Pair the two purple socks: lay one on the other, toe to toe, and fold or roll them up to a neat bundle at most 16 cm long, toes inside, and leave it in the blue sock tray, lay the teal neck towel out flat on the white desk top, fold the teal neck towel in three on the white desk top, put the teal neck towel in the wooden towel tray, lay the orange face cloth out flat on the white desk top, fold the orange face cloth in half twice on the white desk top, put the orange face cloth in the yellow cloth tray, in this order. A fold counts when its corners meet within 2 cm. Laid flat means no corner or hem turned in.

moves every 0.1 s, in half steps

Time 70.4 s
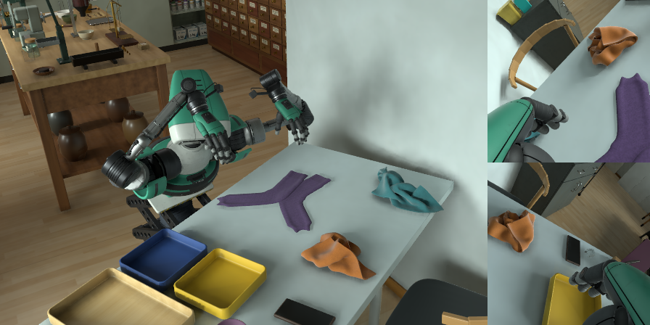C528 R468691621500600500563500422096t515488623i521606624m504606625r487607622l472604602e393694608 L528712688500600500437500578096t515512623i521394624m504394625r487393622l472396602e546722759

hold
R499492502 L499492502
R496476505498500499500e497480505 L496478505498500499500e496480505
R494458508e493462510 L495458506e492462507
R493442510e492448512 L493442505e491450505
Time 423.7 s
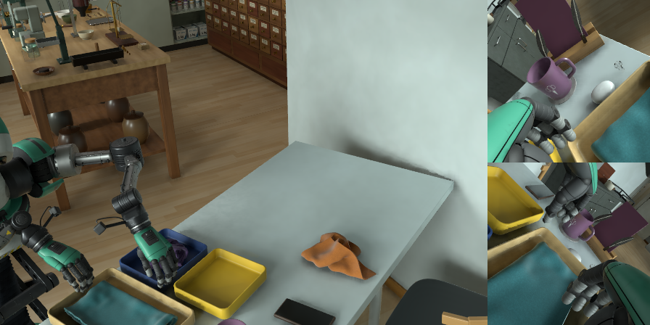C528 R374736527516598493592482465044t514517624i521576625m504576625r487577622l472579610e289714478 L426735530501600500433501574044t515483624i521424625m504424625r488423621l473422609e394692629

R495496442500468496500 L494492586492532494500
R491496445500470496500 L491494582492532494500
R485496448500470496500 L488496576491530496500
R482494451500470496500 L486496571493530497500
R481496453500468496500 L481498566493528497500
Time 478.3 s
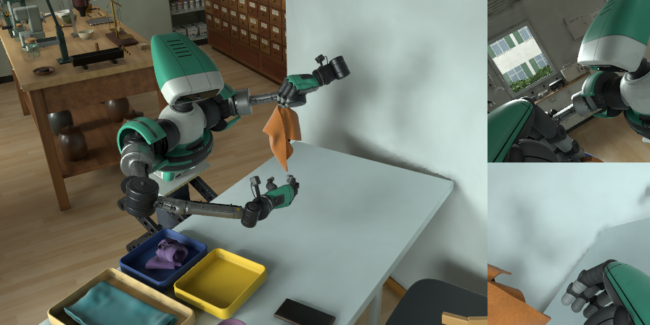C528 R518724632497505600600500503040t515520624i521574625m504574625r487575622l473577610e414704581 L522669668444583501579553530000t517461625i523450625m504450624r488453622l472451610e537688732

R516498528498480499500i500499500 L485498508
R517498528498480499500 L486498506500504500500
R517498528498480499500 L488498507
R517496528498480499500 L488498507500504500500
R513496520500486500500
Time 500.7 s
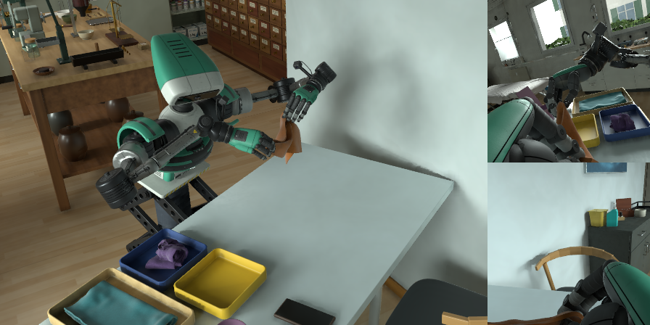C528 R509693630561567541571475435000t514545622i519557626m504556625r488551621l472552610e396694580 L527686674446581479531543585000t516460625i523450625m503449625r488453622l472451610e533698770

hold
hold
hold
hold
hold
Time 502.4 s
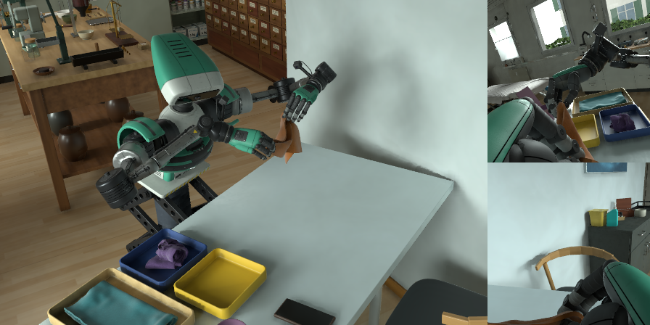C528 R509693631561567541571475435000t514545622i519557626m504556625r488551621l472552610e396694580 L527686674446581479531543585000t516460625i523450626m503449625r488453622l472451610e533698770

R504494502498498499500 L501494503502500501500t500507498i500487500m501485500r499479502l498481501
R504492502 L503492504t499522499i500477500m501480500r499475501l500474500
R502490501 L503494504t501525500i499475499m501482500r500478499
R500488500497500501500 L502494505501500503500i499480498m500485500r501488498l501490499
R500488500495500502500 L502494505t500508500i499492499m500492500r501494499l501494499
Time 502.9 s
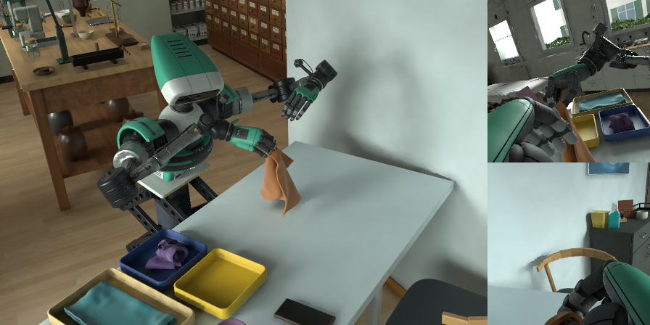C528 R510691631561568541572474436000t514545622i519557626m504556625r488551621l472552610e397694580 L528684675445581480531542585041t515482624i521425625m504427625r487425622l472425610e533698770

R500488500495498502500 L504494506503500504500t500501500i500499500m500496500
R499486502495498502500 L506494505503498504500
R499482502494496504500 L506494505503496504500
R502480501491496505500 L507494508503496504500
R503478499491496505500 L508496511505496504500
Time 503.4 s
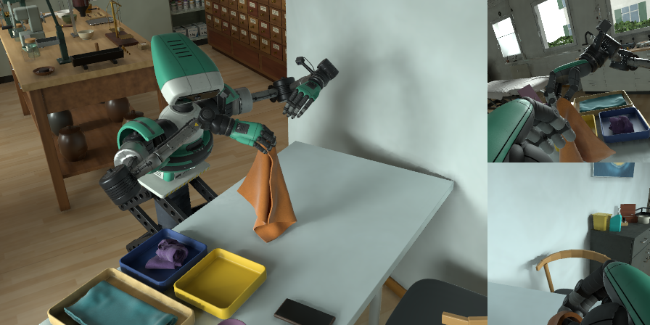C528 R510688631558572538574473439000t514545622i519557626m504556625r488551621l472552610e399691580 L529683677443580480528542587045t515483624i521424625m504423625r488423622l473421609e533697770

R503476499489496504500 L514500513505496507500
R501474498488496506500 L519504516506494510500
R499472497486496506500 L524510520507492512500
R499470497486496506500 L528514525511488514500
R499468497484494506500 L530518526512488517500
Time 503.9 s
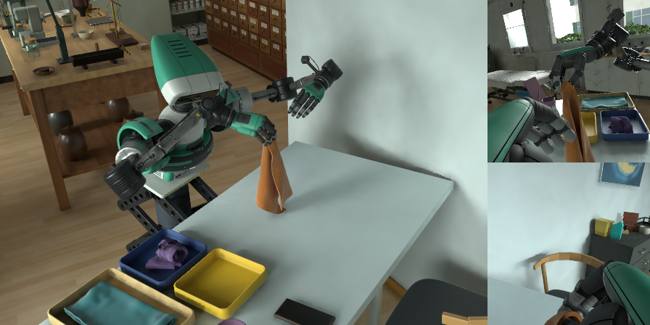C528 R510682630554577533577470444000t514545622i519557626m504556625r488551621l472552610e403687580 L533684680438576481520539590044t515483624i521424625m504423625r488423622l473421609e532698773

R498468495484494506500 L532522525511486519500
R498468495482494505500 L533524523510486520500
R498470495482496505500 L532524522509484522500
R498474495485496504500 L525524517509484522500
R498480495487496505500 L517526511508484520500
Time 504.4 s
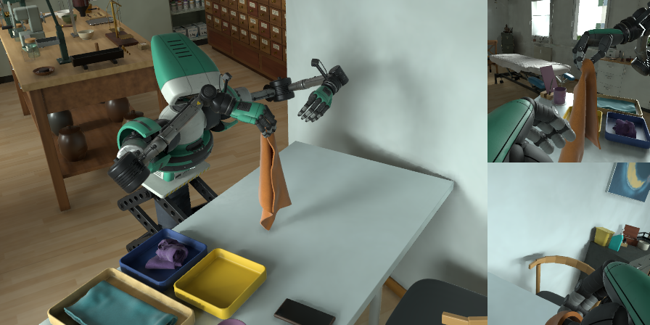C528 R510675628548584523581466453000t515545622i519557626m504556625r488551621l472552610e406683582 L541690686427565478500532595044t515483624i521424625m504423625r488423622l473421609e529700778

R498484495489496504500 L512526503506484519500
R499486497489496504500 L511526501506484519500
R500486496490498502500 L511526501505486518500
R499488497490498502500e500484504 L508526502504486515500
R499490497490498502500 L506528501504484515500
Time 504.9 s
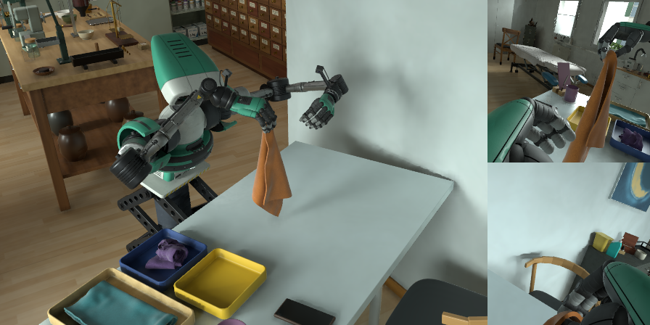C528 R509671627545588516584464458000t515545622i519557626m504556625r488551621l472552610e408680582 L544696687421554472483526595044t515483624i521424625m504423625r488423622l473421609e526701783

R498490499490498502500 L506528501503484517500
R499492497490498502500 L507532499503484517500
R501490498492498503500 L509532500503482517500
R499492497492498503500 L507534499501482516500
R498492499493498501500 L507534499501484516500
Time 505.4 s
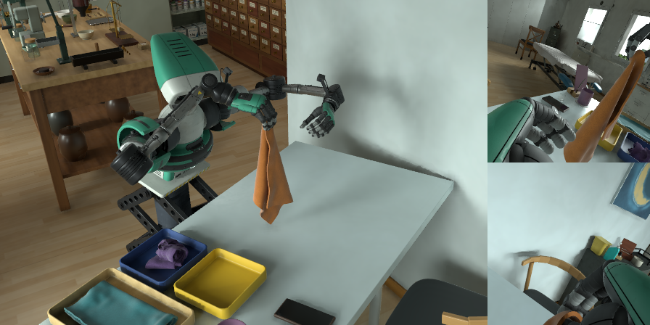C528 R509669626543590510585463463000t515545622i519557626m504556625r488551621l472552610e409677583 L546704686419543461466520592044t515483624i521424625m504423625r488423622l473421609e522701788

R498494499493498501500 L505532498499484515500
R499494497 L504528500500486513500e486508515
R499496497497498501500 L504526502499486511500
R499498497497500501500 L504526500500488509500
R498496499496500500500 L503522499500488509500
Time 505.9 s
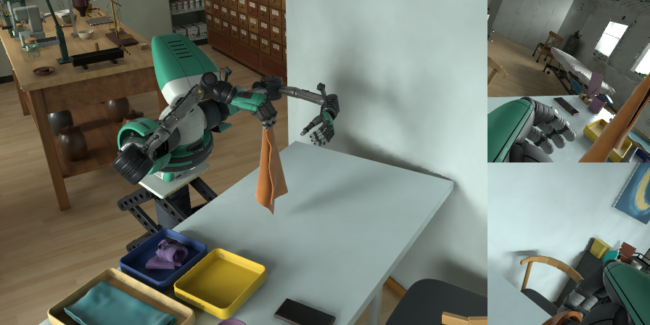C528 R509668625542590507586462465000t515545622i519557626m504556625r488551621l472552610e410677584 L547711685420534451453516587044t515483624i521424625m504423625r488423622l473421609e518703792

L500520500498490508500
L499512502499494506500
L500506500
hold
hold
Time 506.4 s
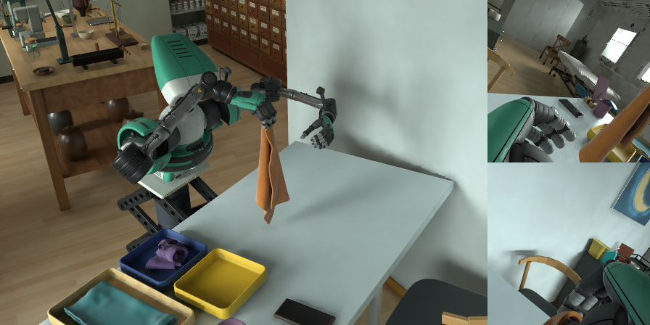C528 R509668625542590506586462466000t515545622i519557626m504556625r488551621l472552610e410677584 L547713685421530447449514585044t515483624i521424625m504423625r488423622l473421609e517705793

hold
hold
R500498500
R500498500499500502500
hold
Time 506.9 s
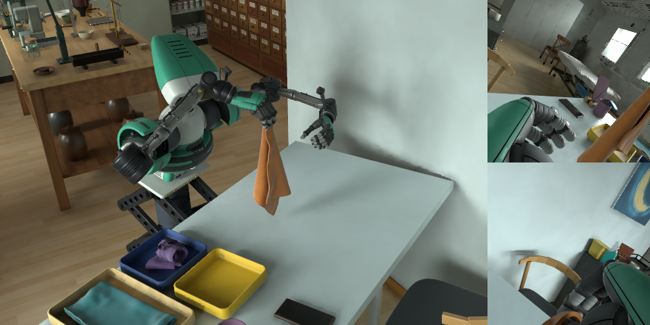C528 R509668625542591506586462466000t515545622i519557626m504556625r488551621l472552610e410677584 L547713685421530447449514585044t515483624i521424625m504423625r488423622l473421609e517705793

hold
hold
hold
hold
hold
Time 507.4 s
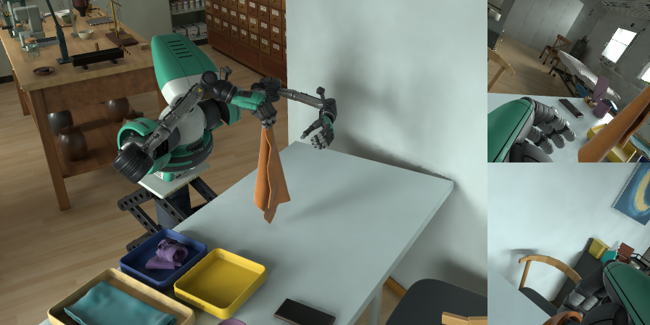C528 R509668625542591506586463466000t515545622i519557626m504556625r488551621l472552610e410677584 L547713685421530447449514585044t515483624i521424625m504423625r488423622l473421609e517705793

hold
hold
hold
hold
hold
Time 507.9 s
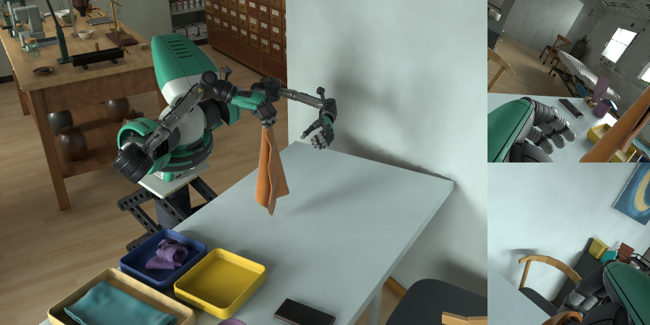C528 R509668625542591506586463466000t515545622i519557626m504556625r488551621l472552610e410677584 L547713685421530447449514585044t515483624i521424625m504423625r488423622l473421609e517705793

hold
hold
hold
hold
hold
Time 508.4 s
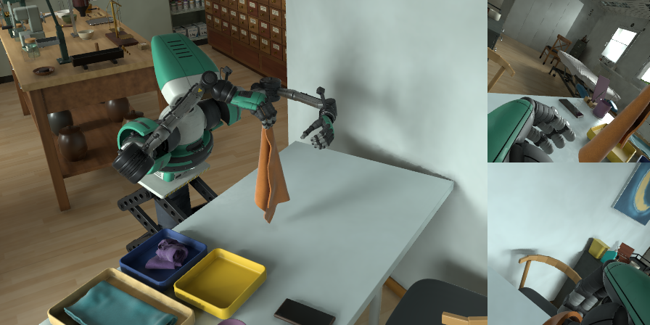C528 R509668625542591506586463466000t515545622i519557626m504556625r488551621l472552610e410677584 L547713685421530447449514585044t515483624i521424625m504423625r488423622l473421609e517705793

hold
hold
hold
hold
hold
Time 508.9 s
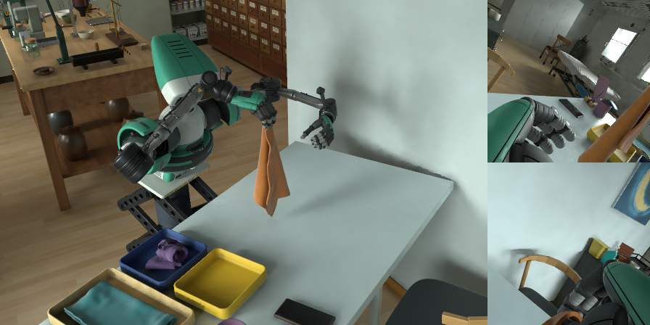C528 R509668625542591506586463466000t515545622i519557626m504556625r488551621l472552610e410677584 L547713685421530447449514585044t515483624i521424625m504423625r488423622l473421609e517705793

hold
hold
hold
hold
hold
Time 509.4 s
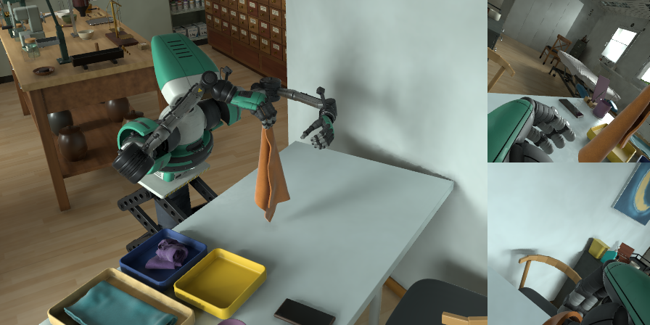C528 R509668625542591506586463466000t515545622i519557626m504556625r488551621l472552610e410677584 L547713685421530447449514585044t515483624i521424625m504423625r488423622l473421609e517705793

hold
hold
hold
hold
hold
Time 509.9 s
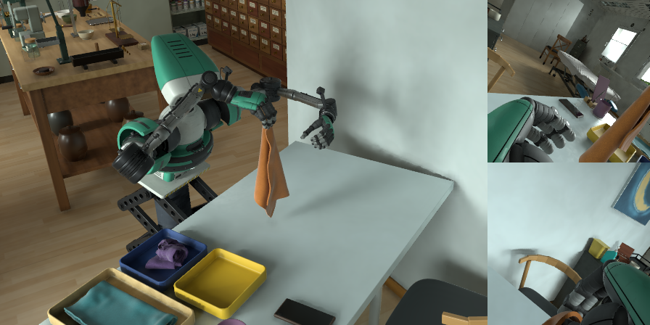C528 R509668625542591506586463466000t515545622i519557626m504556625r488551621l472552610e410677584 L547713685421530447449514585044t515483624i521424625m504423625r488423622l473421609e517705793

hold
hold
hold
hold
hold
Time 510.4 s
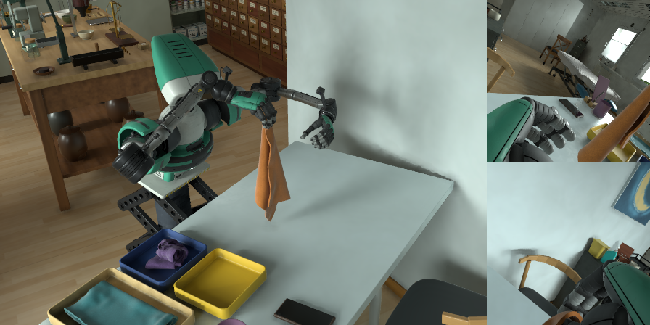C528 R509668625542591506586463466000t515545622i519557626m504556625r488551621l472552610e410677584 L547713685421530447449514585044t515483624i521424625m504423625r488423622l473421609e517705793

hold
hold
hold
hold
hold
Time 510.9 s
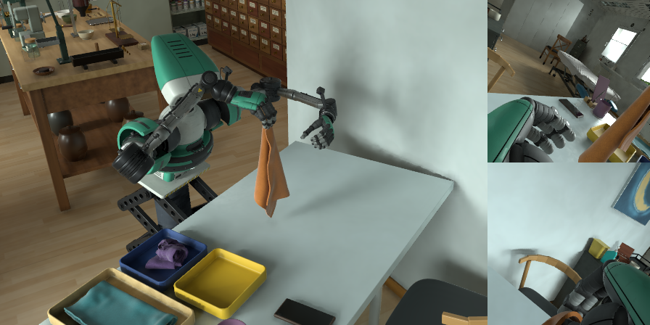C528 R509668625542591506586463466000t515545622i519557626m504556625r488551621l472552610e410677584 L547713685421530447449514585044t515483624i521424625m504423625r488423622l473421609e517705793

hold
hold
hold
hold
hold
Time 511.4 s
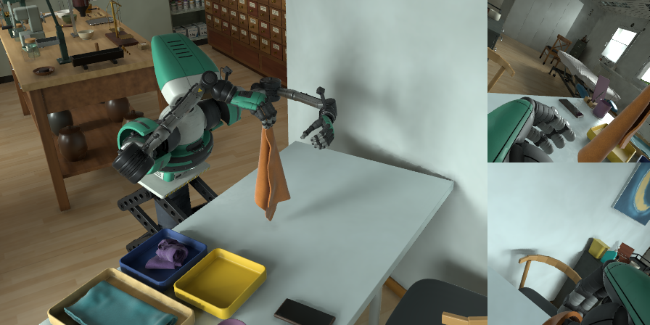C528 R509668625542591506586463466000t515545622i519557626m504556625r488551621l472552610e410677584 L547713685421530447449514585044t515483624i521424625m504423625r488423622l473421609e517705793

hold
hold
hold
hold
hold
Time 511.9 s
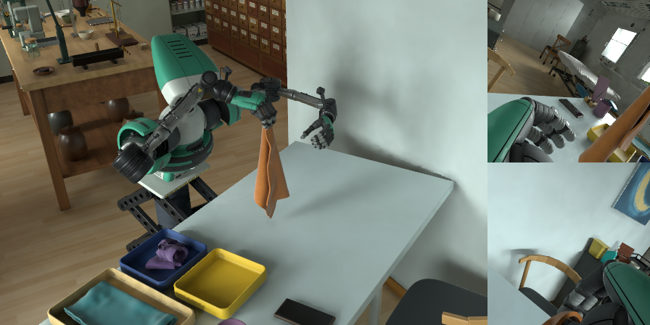C528 R509668625542591506586463466000t515545622i519557626m504556625r488551621l472552610e410677584 L547713685421530447449514585044t515483624i521424625m504423625r488423622l473421609e517705793

hold
hold
hold
hold
hold
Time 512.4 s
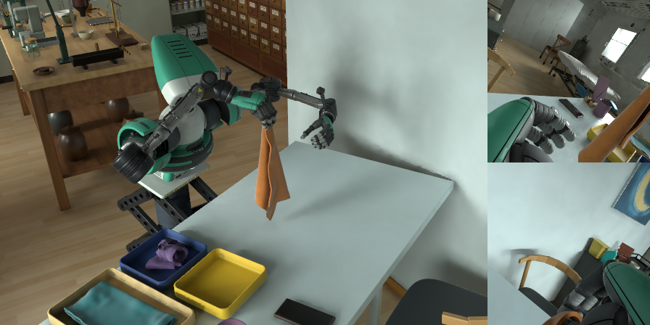C528 R509668625542591506586463466000t515545622i519557626m504556625r488551621l472552610e410677584 L547713685421530447449514585044t515483624i521424625m504423625r488423622l473421609e517705793

hold
hold
hold
hold
hold
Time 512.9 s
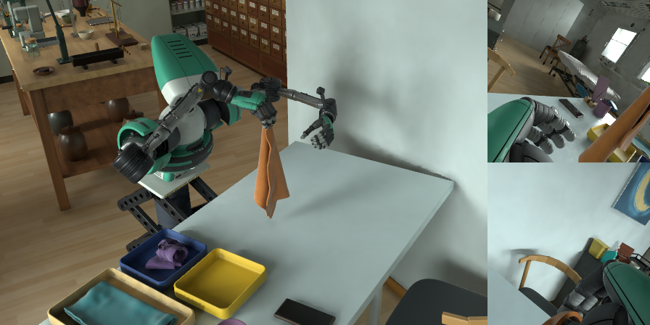C528 R509668625542591506586463466000t515545622i519557626m504556625r488551621l472552610e410677584 L547713685421530447449514585044t515483624i521424625m504423625r488423622l473421609e517705793

hold
hold
hold
hold
hold
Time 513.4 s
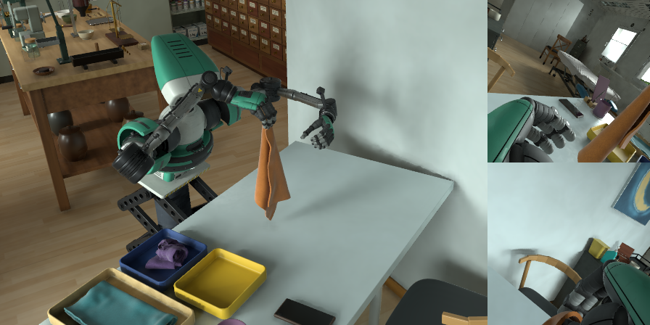C528 R509668625542591506586463466000t515545622i519557626m504556625r488551621l472552610e410677584 L547713685421530447449514585044t515483624i521424625m504423625r488423622l473421609e517705793

hold
hold
hold
hold
hold
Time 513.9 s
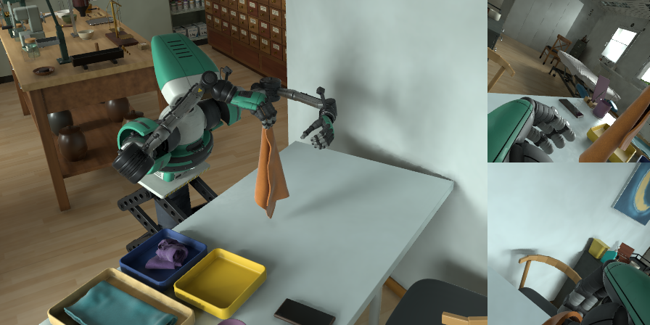C528 R509668625542591506586463466000t515545622i519557626m504556625r488551621l472552610e410677584 L547713685421530447449514585044t515483624i521424625m504423625r488423622l473421609e517705793

hold
hold
hold
hold
hold
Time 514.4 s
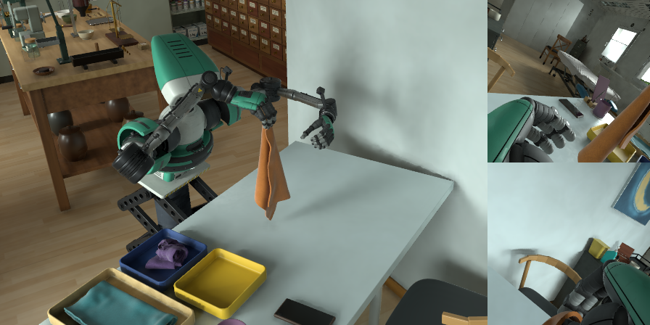C528 R509668625542591506586463466000t515545622i519557626m504556625r488551621l472552610e410677584 L547713685421530447449514585044t515483624i521424625m504423625r488423622l473421609e517705793

hold
hold
hold
hold
hold
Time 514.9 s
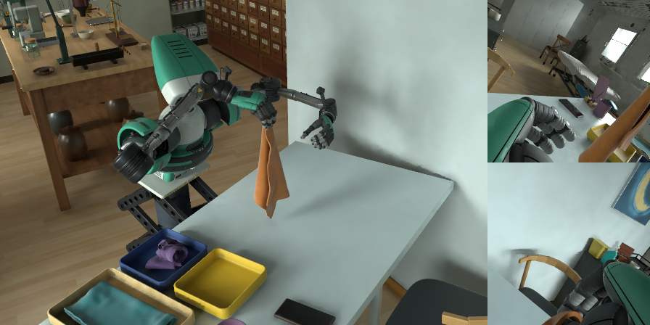C528 R509668625542591506586463466000t515545622i519557626m504556625r488551621l472552610e410677584 L547713685421530447449514585044t515483624i521424625m504423625r488423622l473421609e517705793

hold
hold
hold
hold
hold
